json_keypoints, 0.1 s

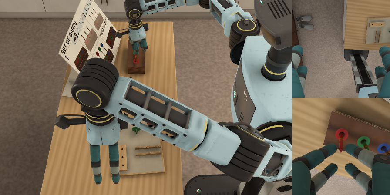R 433 -488 123, -8 -2 -100, 33 -95 0, 12, tips 18 -14 131, 19 14 131, -19 14 131, -19 -14 131. L 502 267 525, 0 0 -100, 0 -100 0, 112, tips 19 66 131, 19 -66 131, -19 -66 131, -19 66 131. Base. Camera 423 666 1194, -1 -63 -78, -100 3 -1
{"right": {"points": [443.0, -485.5, 243.0, 428.1, -473.4, 123.5, 438.5, -503.5, 123.4], "thumb": [18.5, -14.1, 131.2], "index": [18.6, 13.9, 130.7], "middle": [-18.6, 13.9, 131.2], "ring": [-18.6, -14.1, 131.3]}, "left": {"points": [502.1, 267.2, 645.5, 501.9, 201.4, 525.4, 501.9, 333.1, 525.5], "thumb": [18.6, 66.1, 131.0], "index": [18.6, -66.1, 131.0], "middle": [-18.6, -66.1, 131.0], "ring": [-18.6, 66.1, 131.0]}, "base": [0.0, 0.0, 0.000]}

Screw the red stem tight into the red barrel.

{"right": {"points": [445.3, -488.8, 241.5, 426.2, -487.7, 121.9, 452.6, -506.5, 121.9], "thumb": [18.5, -14.6, 130.7], "index": [18.6, 14.2, 131.3], "middle": [-18.6, 13.2, 131.3], "ring": [-18.6, -14.0, 130.9]}, "left": {"points": [502.1, 267.3, 645.5, 501.8, 201.4, 525.5, 501.8, 333.1, 525.5]}, "base": [-0.1, 0.0, 0.000]}
